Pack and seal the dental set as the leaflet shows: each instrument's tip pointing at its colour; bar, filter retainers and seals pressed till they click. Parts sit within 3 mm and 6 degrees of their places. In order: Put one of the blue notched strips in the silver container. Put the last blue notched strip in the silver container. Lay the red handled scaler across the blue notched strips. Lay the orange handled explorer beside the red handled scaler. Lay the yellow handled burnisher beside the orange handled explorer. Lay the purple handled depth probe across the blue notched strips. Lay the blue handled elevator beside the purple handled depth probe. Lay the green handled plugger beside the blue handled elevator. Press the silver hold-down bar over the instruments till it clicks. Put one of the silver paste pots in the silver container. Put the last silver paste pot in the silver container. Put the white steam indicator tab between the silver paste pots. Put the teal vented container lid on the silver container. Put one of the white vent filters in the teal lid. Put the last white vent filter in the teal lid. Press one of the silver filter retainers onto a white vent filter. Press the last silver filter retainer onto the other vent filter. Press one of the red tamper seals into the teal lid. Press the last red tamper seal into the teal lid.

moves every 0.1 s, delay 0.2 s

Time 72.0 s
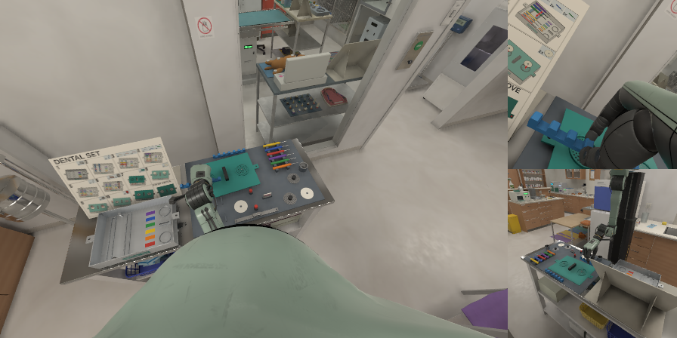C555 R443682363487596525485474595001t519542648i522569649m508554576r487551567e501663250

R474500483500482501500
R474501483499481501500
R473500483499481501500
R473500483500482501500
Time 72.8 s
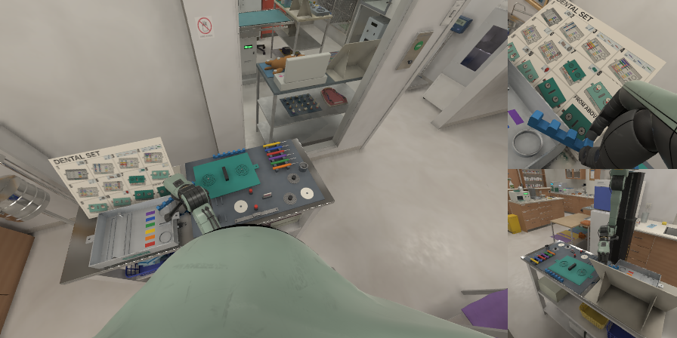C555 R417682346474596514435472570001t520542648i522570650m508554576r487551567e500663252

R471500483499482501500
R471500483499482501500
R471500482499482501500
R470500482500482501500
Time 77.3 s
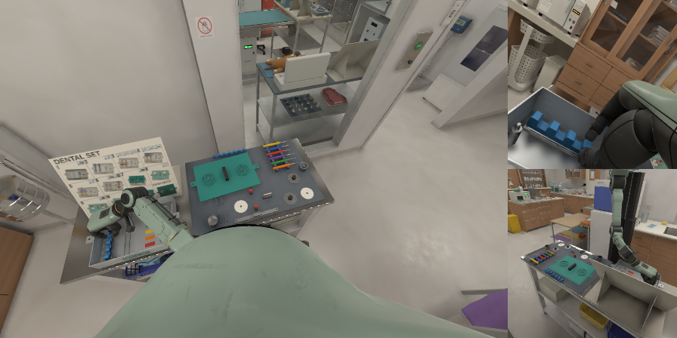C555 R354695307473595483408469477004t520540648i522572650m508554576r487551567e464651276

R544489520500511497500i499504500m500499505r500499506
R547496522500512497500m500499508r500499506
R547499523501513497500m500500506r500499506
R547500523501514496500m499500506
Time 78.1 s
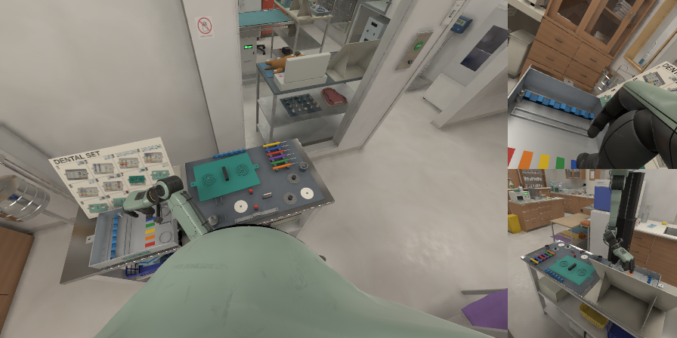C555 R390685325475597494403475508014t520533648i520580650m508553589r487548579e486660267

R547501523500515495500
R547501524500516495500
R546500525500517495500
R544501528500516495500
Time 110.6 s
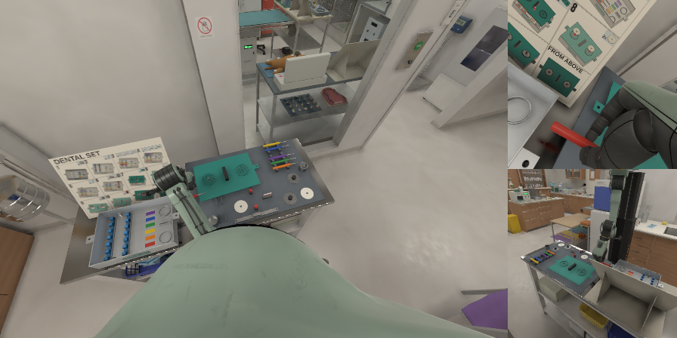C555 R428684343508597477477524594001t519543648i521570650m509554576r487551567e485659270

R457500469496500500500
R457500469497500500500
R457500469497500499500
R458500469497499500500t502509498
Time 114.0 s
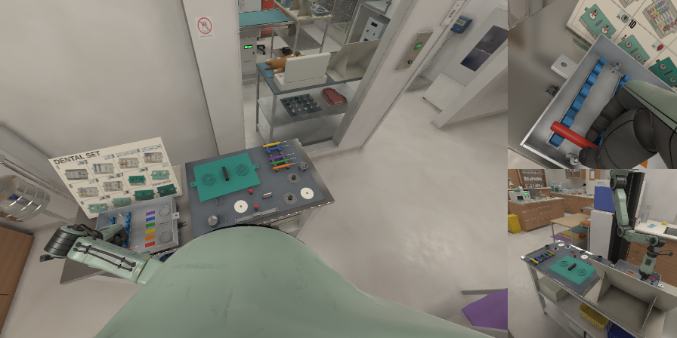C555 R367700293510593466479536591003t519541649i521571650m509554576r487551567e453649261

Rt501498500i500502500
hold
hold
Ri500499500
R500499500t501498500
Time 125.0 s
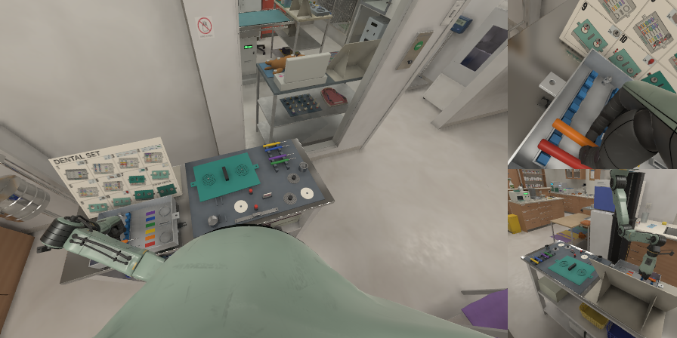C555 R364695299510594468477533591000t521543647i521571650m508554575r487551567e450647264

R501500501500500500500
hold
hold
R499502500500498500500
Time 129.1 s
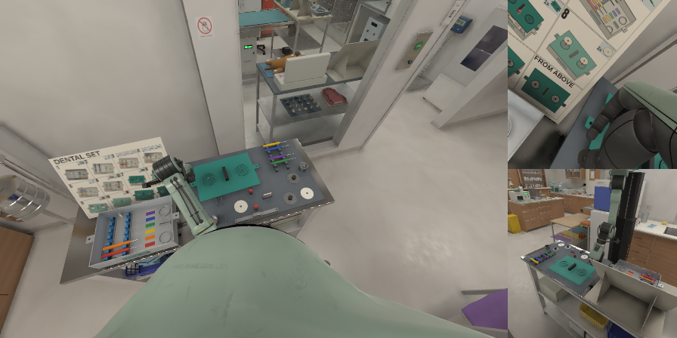C555 R430685358511598481475521594006t520538649i521575650m508553589r487548579e480656277

R540500532503500500500
R541500532504500499500
R541500532504501499500
R541499532504501500500
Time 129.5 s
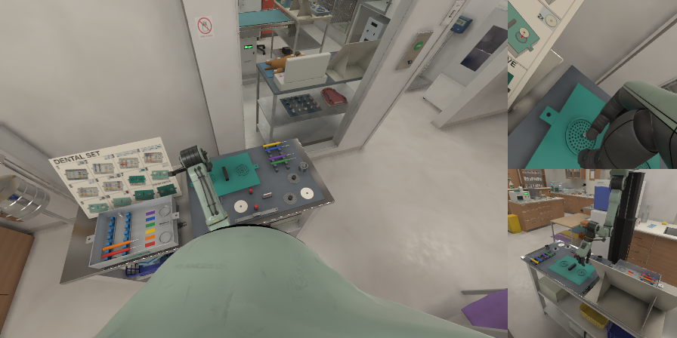C555 R448685372512598486474517595006t520538649i521575650m508553589r487548579e486656281

R541499532504500500500
R541499532503500499500
R541500532503500499500
R541500532504500500500
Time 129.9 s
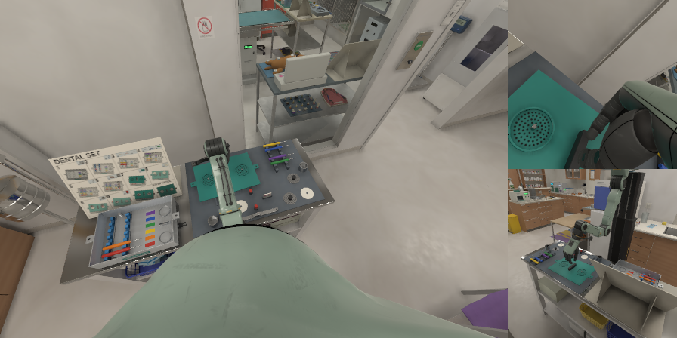C555 R466685387512599490475512596006t520538649i521575650m508553589r487548579e491655286

R541500531504500500500
R540499532504500499500
R540500532503501499500
R541500532503501500500
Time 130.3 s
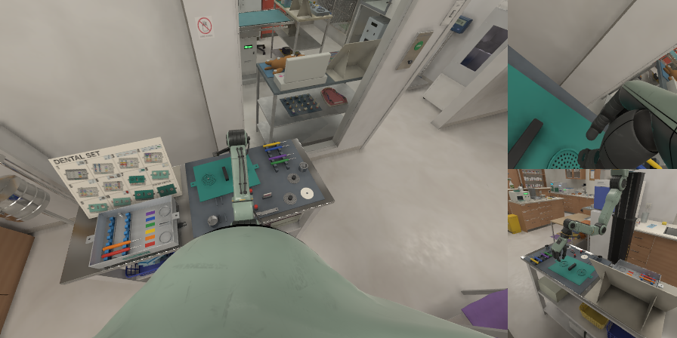C555 R485685402512599495475508596006t520538649i521575650m508553589r487548580e497652294

R541500533504500500500
R541499532504500499500
R540499532503500499500
R540500532503500500500
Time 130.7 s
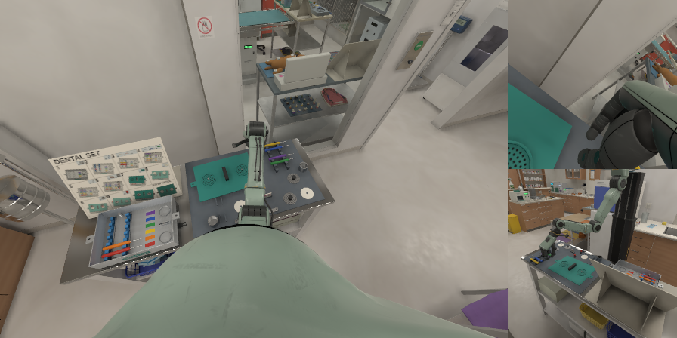C555 R503685416512599498475505597006t520538649i521575650m508553589r487548580e504646304

R540500533504500500500
R538502530
R533506527503500499500
R527510522
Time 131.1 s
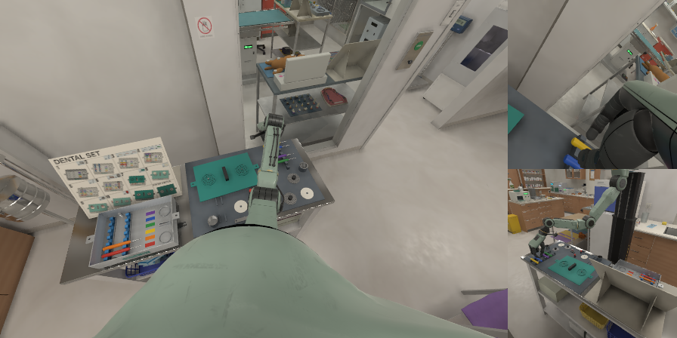C555 R521685431513599502475501597006t520538649i521575650m508553589r487548580e512636315

R517516514
R508518508
R501512503
hold
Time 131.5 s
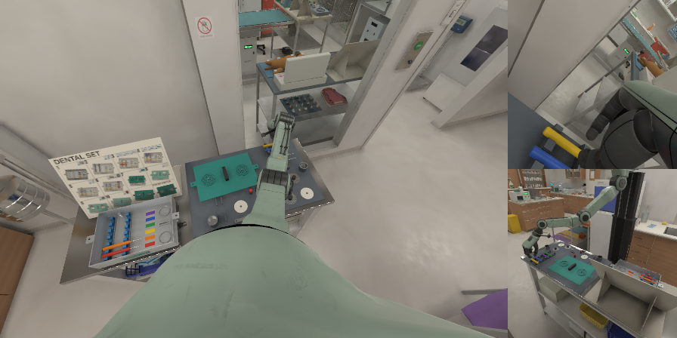C555 R532691439513599503475500597006t520538649i521575650m508553589r487548580e519625325

hold
hold
hold
R500508499
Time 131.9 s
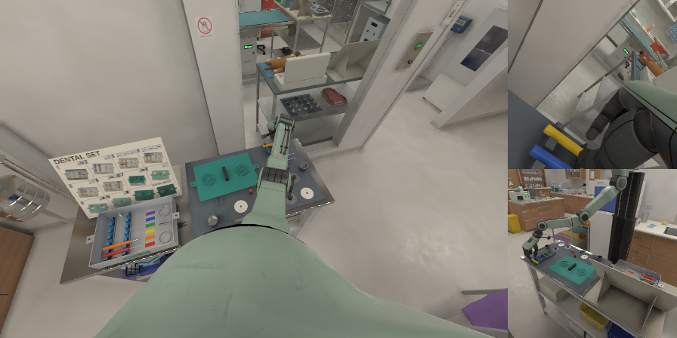C555 R532693440513599504475499597006t520538649i521575650m508553589r487548580e519624326

R500516498
R500516499
R500511500
R500506500
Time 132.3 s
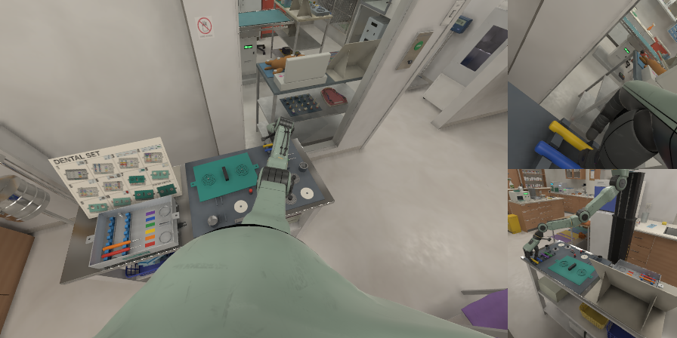C555 R532697439513599504475500597006t520538649i521575650m508553589r487548580e519624326

R500503499t499498500
hold
Rt499497500
Rt500499501i500499500
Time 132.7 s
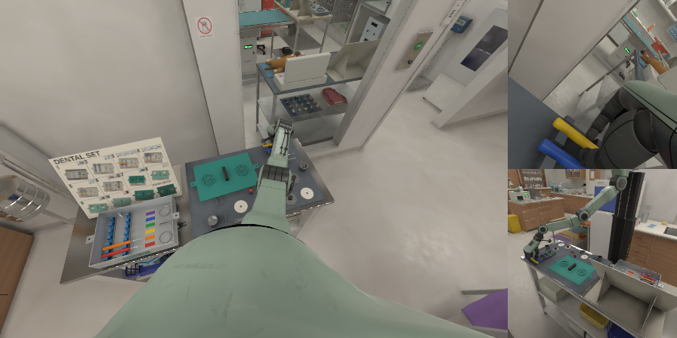C555 R532699439513599504475499597004t520540648i521575650m508553589r487548580e520622327

Rt500502501i500495500
hold
R500500500t500499500i500499500
Rt500503499i500497499m500500499r500500499
Rt500507497i501493497m500500496r500500497
R500498500t501510497i502491497r500500496
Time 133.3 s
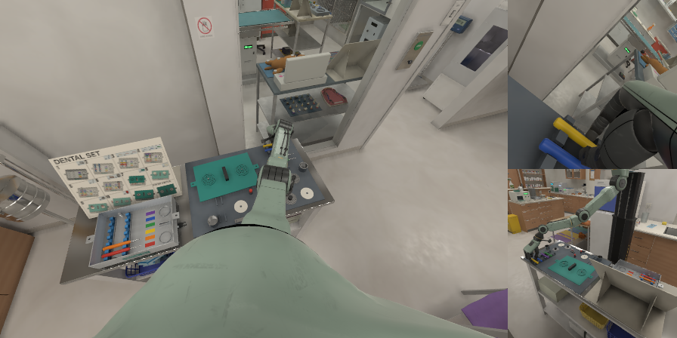C555 R532699439513599504475499597002t520542649i521572651m508553589r487548580e519622327

R500489500m500500496
R499478499i501492498m500500496r500500496
R492473494m500500496
R485473489m500500496r500500497
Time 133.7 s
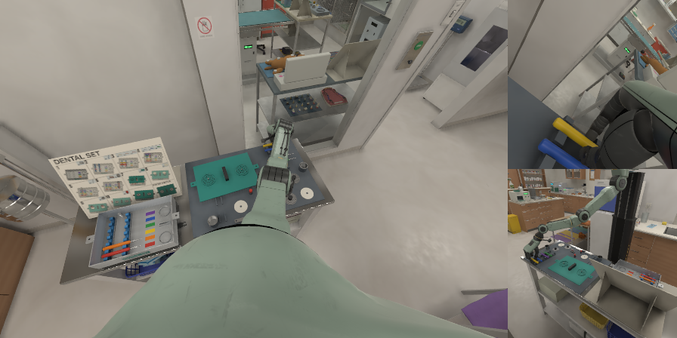C555 R532698439513599504475499597000t520543648i522571650m508553585r487548576e519623326

R478477484499500500500i501491497m500500496r500501497
R470484478498501500500
R463492473m500500497r500501497
R459497470497500499500m500500497r500501497
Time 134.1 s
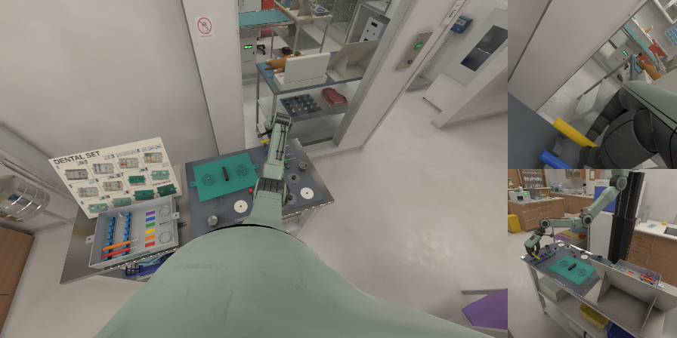C555 R526686435513599505475499597000t520543648i521571650m508553580r487548572e516632320

R457500468496499499500
R456501468496500499500
R456501468m500501499r500502499
R456501468497500500500
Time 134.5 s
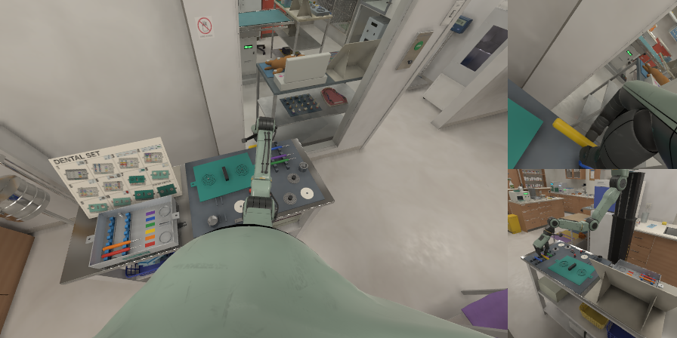C555 R509684422515599502476502597000t520543648i521570650m508553577r487550568e507643309

R457501468496499500500
R457501468496500499500
R456501468496500499500
R456500469496500500500
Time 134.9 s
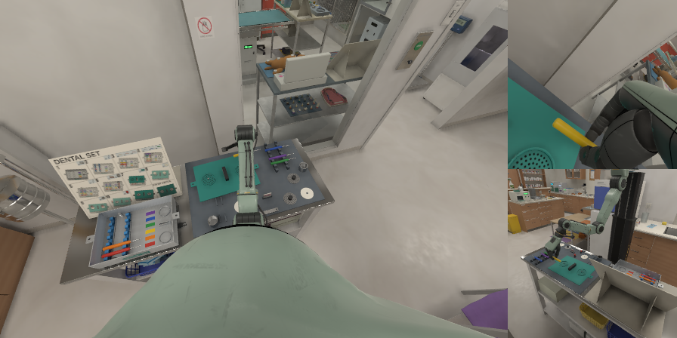C555 R490684407515599498476506597000t520543648i521570650m508554576r487552567e499650298

R456500469496500500500
R456501468496500499500
R457501468496500499500
R457501468496500499500
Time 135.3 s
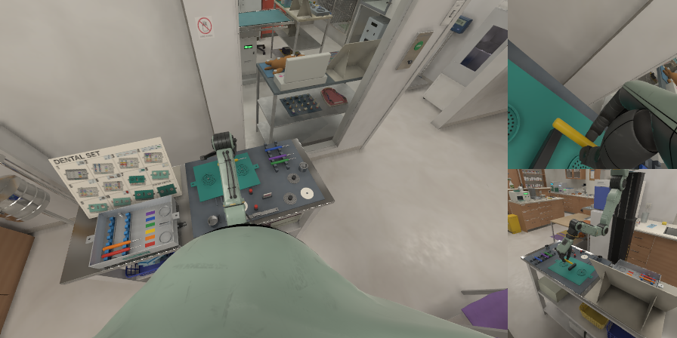C555 R471684393516598493476510597000t520543648i521570650m508554576r487552567e492653290

R457500469496500499500
R457499469497499500500
R457500468497499500500
R457501468496500499500
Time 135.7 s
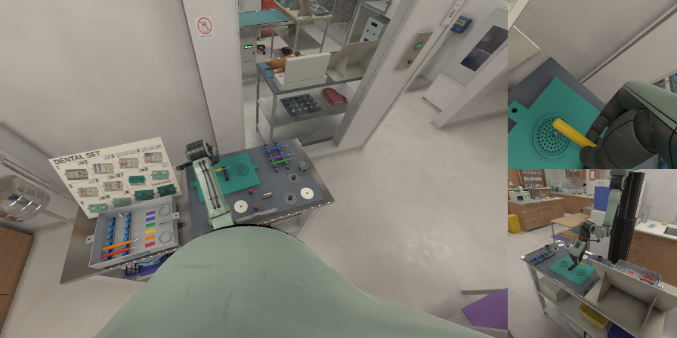C555 R452684378519598489477515596000t520543648i521570650m508554576r487552567e486655285

R457500469496500499500
R457500469496500500500
R458500469497500500500
R458500469497500499500
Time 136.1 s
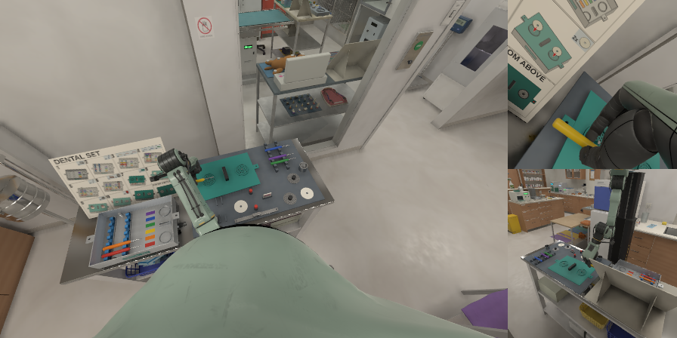C555 R435684366520597485476519595000t520543648i521570650m508554576r487552567e479655281

R457500468497500499500
R457500468497500500500
R457500469497500500500
R458500469497500500500
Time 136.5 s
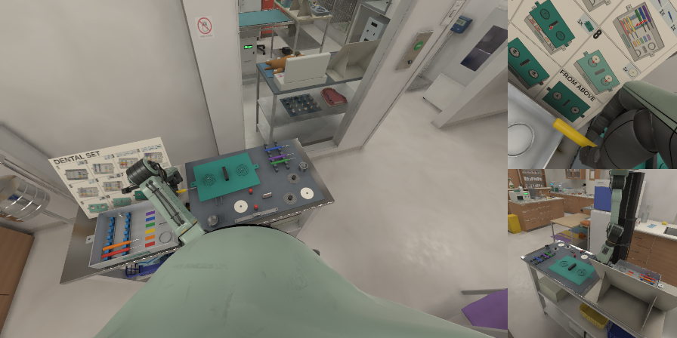C555 R414684350521596481477524594000t520543648i521570650m508554576r487552567e470653278

R458499469497500500500
R458499468497500500500
R457499468497500500500
R457500468497500500500
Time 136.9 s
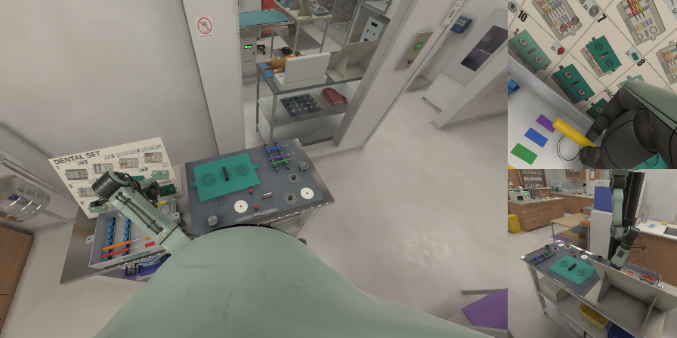C555 R395684335522595477477528593000t520543648i521570650m508554576r487552567e460649276

R458501469497500500500
R459503468
R463507468499500500500
R472515471
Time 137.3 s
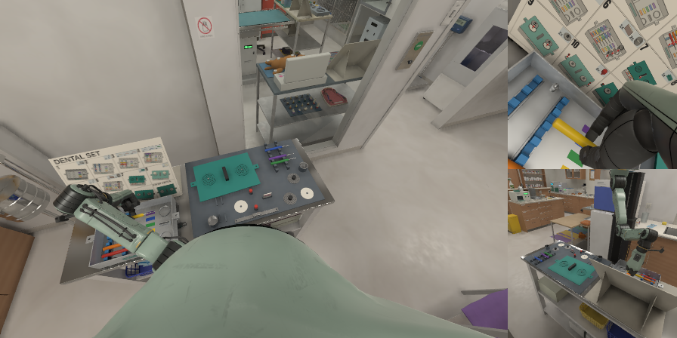C555 R376684321523593473478532592000t520543648i521570650m508554576r487552567e448643273

R482521477
R493523486
R500519493
R502510497
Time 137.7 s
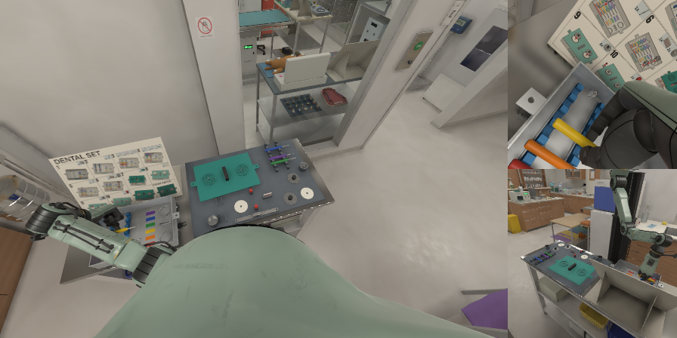C555 R363691308524593472478533592000t520543648i521570650m508554576r487552567e440639269

hold
R501500500500500501500
hold
hold
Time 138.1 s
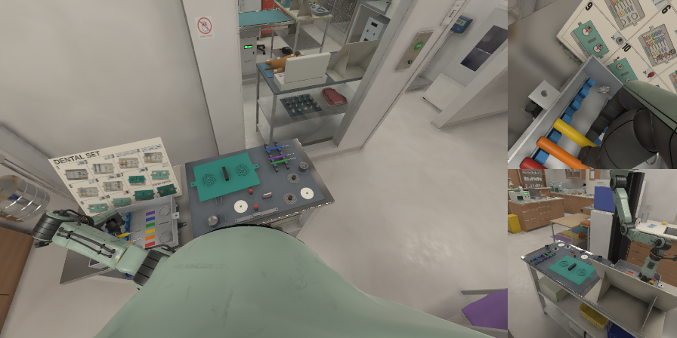C555 R362696306523593472478533592000t520543648i521570650m508554576r487552567e441640268

R500502500500501500500
R499504500
R499505500500501500500
R500506500
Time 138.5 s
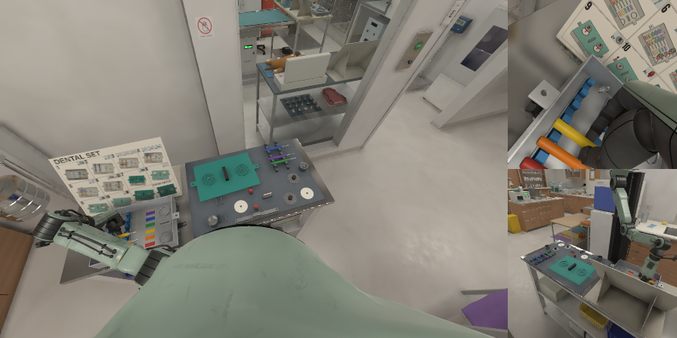C555 R363696306523593472478533592000t520543648i521570650m508554576r487552567e441640268

R501506500
R500505500
hold
hold
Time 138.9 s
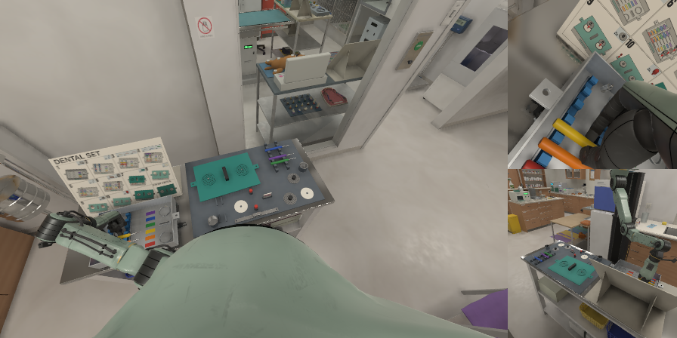C555 R362698306523593472479533592000t520543648i521570650m508554576r487552567e441640268

hold
R501500500t501505499i501496499
Rt500499500i500499500
Ri500501500
Rt500499500
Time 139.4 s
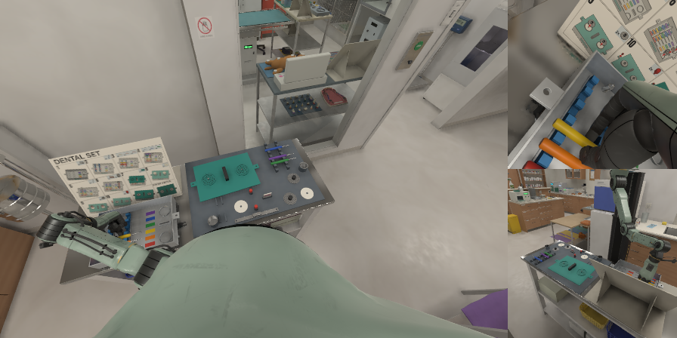C555 R362699306522593472479533592001t520543648i521571650m508554576r487552567e441640268

Rt500499500i500501500
hold
R500499500i500501500
R500498501t500499500
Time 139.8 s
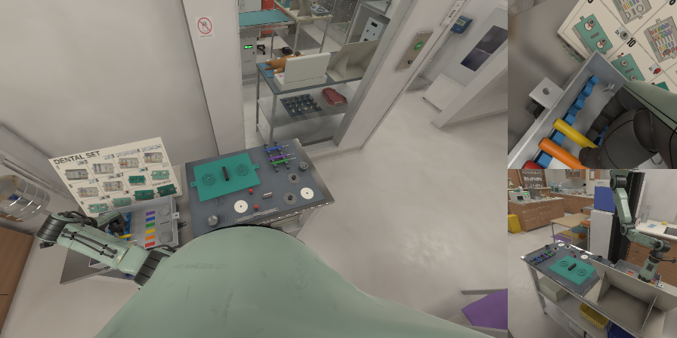C555 R362699306522593472479533592003t520541648i521572650m508554576r487552567e441640268

R499492503
R498483506t500498500m500498504r500498504
R503475511m500499504r500499506
R511471518m500499509r500499506
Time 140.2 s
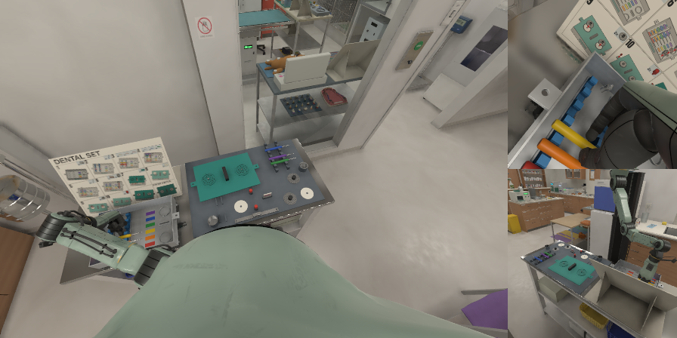C555 R362698307522593472479533592004t519540648i521573650m508554576r487552567e441640268

R523475524501500501500i499501500m500501506r500499507
R536485527502500501500t500499500m500500504r500499506
R544494528m499500503r500498505
R546498527501500501500m499500503
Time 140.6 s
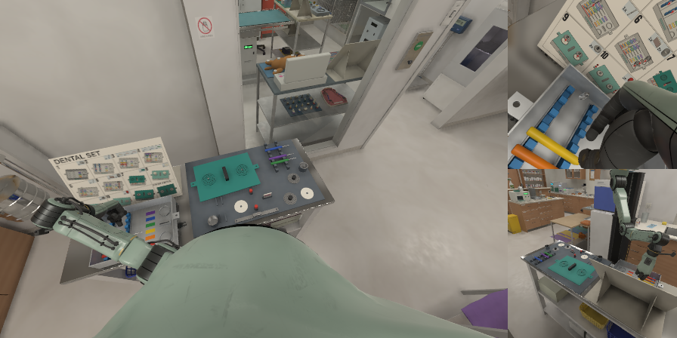C555 R367686314521594473479532592005t519539648i521574650m508553584r487550574e443641271

R547500526502500501500
R547501526502500501500m500500503
R546500527502500501500
R546500527502500501500
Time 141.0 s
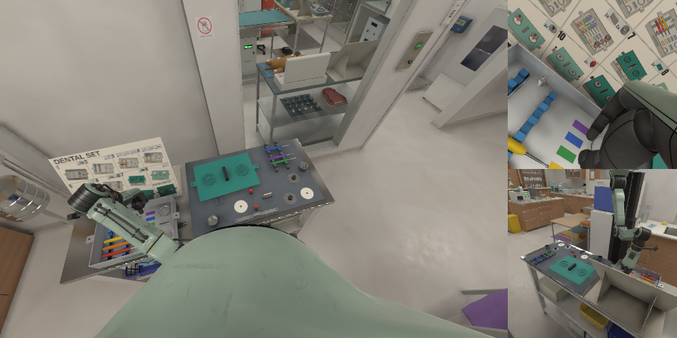C555 R387685326519595475478529593006t519538648i521575650m508553587r487548579e457649273

R546500526503500501500m500500501
R546501526
R546501526502500501500
R546500526503500501500
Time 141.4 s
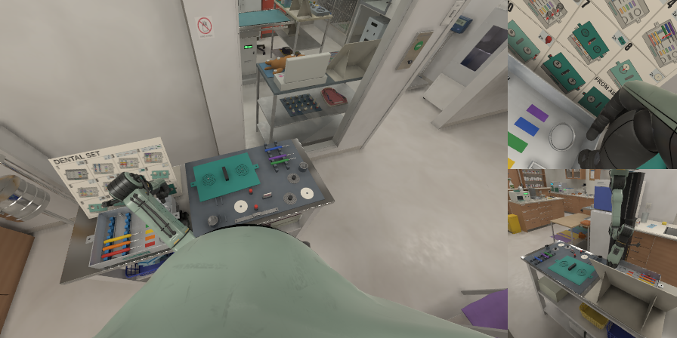C555 R407685338516596478477525594006t519538648i521575650m508553589r487548579e470655273

R546500526503500501500
R546500527503500501500
R546500526503500501500
R545500526503500502500
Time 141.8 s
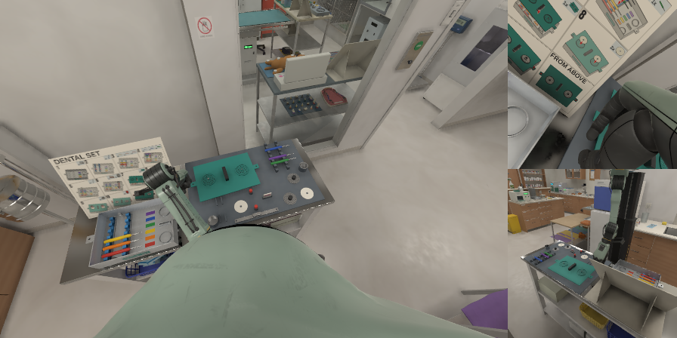C555 R425685349515597481477522595006t519538648i521575650m508553589r487548579e481658273

R546500526
R546500526502501501500
R546499527503501502500
R546500526503500501500
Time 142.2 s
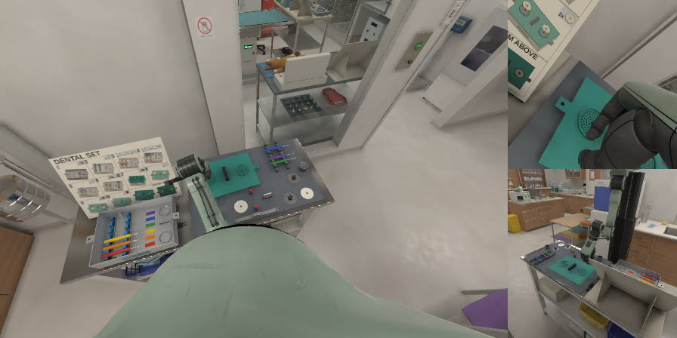C555 R448685362512598485476518595006t519538648i521575650m508553590r487548579e489659274

R546500526503500501500
R546500526503500501500
R546500526503500501500
R545500526503501502500
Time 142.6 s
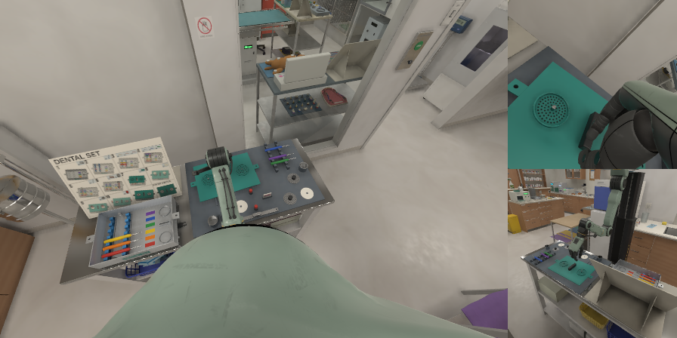C555 R469685374508599488476513596006t519538648i521575650m508553590r487548579e495659277

R546499526503501502500
R546500526503500501500
R546500526503500501500
R546500526503500501500
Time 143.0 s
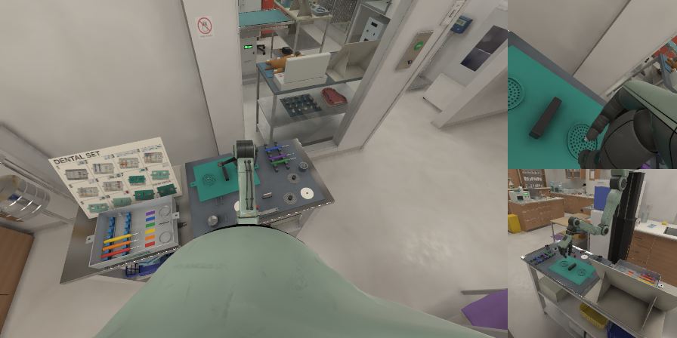C555 R489685386505600492476509597006t519538648i521575650m508553590r487548579e501657283

R546499527503500501500
R546499526503500501500
R546500526503501501500
R545501526502501501500
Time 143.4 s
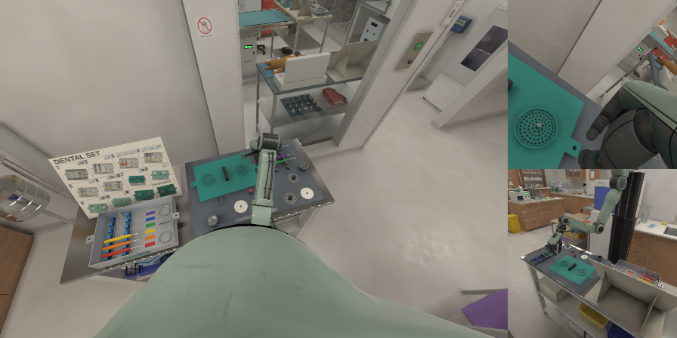C555 R507685397503600495475505597006t519538648i521575650m508553590r487548579e509653292

R544503525502500501500
R541507524503500501500
R532513519
R518518511
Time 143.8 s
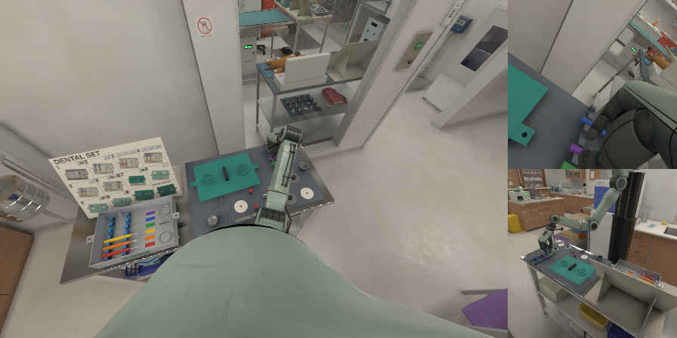C555 R530686410501600498475502597006t519538648i521575650m508553590r487548579e519645302

R507517504
hold
R499501500
R499500500
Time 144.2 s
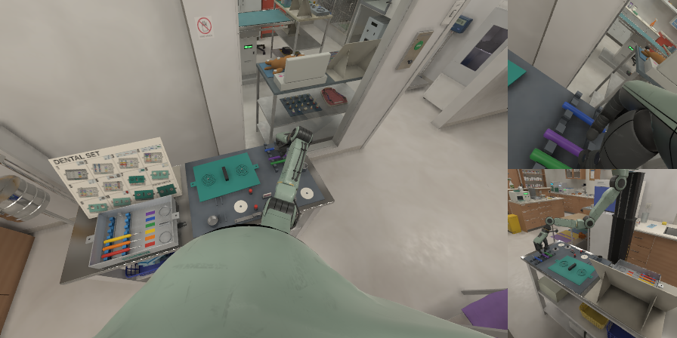C555 R540692416500600500475500597006t519538648i521575650m508553590r487548579e524641307

hold
hold
R499508499
R499515498
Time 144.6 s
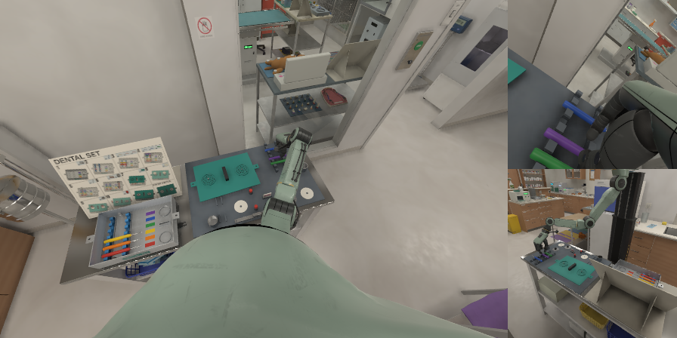C555 R540693416500600500476500597006t519538648i521575650m508553590r487548579e524641307

R500516498
R500512499
R500506500
R500503499t500498501
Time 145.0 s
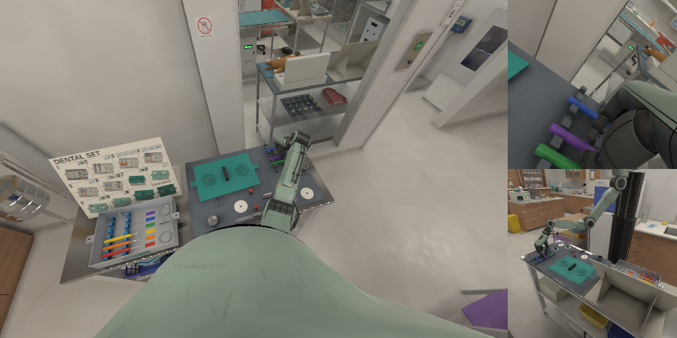C555 R540698416500600500476500597006t519538648i521575650m508553590r487548579e523642306

hold
Rt500497501
Rt500498501i500498500
Rt500502501i501495500
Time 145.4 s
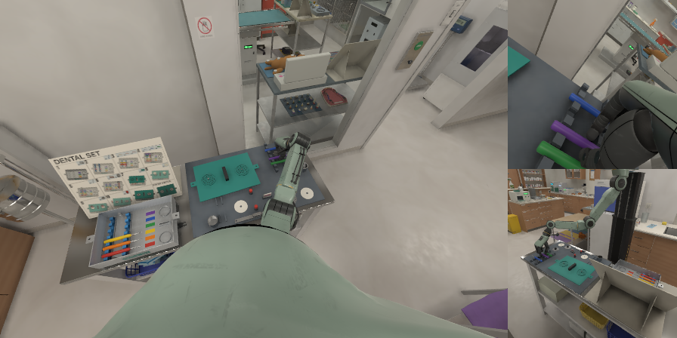C555 R540699416500600500476500597004t520541648i521575650m508553590r487548579e523642306

Rt500503501
Rt500502499i500497499
Rt501505498i501494498m500500497r500501498
Rt500508497i501490497m500500496r500500496
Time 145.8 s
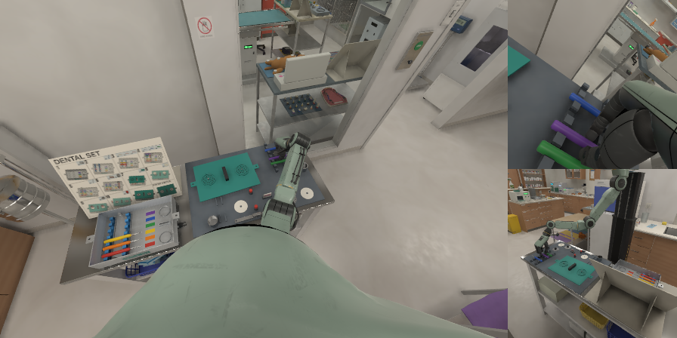C555 R540699415500600500476500597001t520542649i521572651m508553590r487548579e523642306

R500498500
R500489500t500508498m500500496r500500496
R498478499m500500496r500500497
R489469495t501509498i502491497r500500497
